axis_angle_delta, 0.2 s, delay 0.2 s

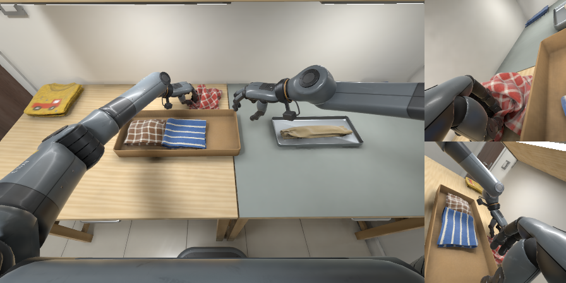R 553 -111 172, 14 21 -97, 55 79 26, 45, tips 17 16 123, 26 77 125, 6 78 124, -13 40 67. L 758 97 30, 20 -23 -95, -61 73 -31, 1, tips 18 -43 121, 25 -61 124, 6 -59 124, -14 -42 57. Base. Head 0 54. Camera 123 0 602, 58 0 -81, 0 -100 0

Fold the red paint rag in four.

right position: 0.0 0.0 0.0; thumb: 0.0 0.0 0.0; index: 0.0 0.0 0.0; middle: 0.0 0.0 0.0; ring: 0.0 0.0 0.0
left position: 0.0 0.0 2.5; rotation: -0.76 -0.58 0.29 1.7; gripper: 0.0; thumb: 0.4 -2.6 -1.3; index: -0.1 1.8 -0.7; middle: 0.0 1.6 -0.8; ring: 0.0 0.1 0.0
base: 0.0 0.0 0.0
